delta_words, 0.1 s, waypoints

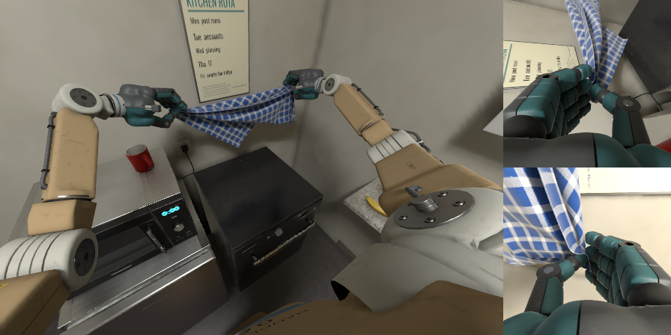R 209 258 900, -38 23 90, -9 -97 21, 0, tips 0 -13 181, 43 7 184, 14 7 184, -14 7 184, -43 7 184. L -287 253 611, 42 36 83, -5 93 -38, 0, tips 0 18 181, 43 -3 182, 14 -3 182, -14 -3 183, -43 -2 182. Head -32 41. Camera 794, 0 67 74, 100 0 0

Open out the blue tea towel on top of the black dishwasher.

R up 1 near 1 tipaway 0 open 1t500523489i500490495m500490495r500490495l500490495 L near 1 tipaway 0 open 1t500475488i500507497m500507497r500507497l500507497 E501500
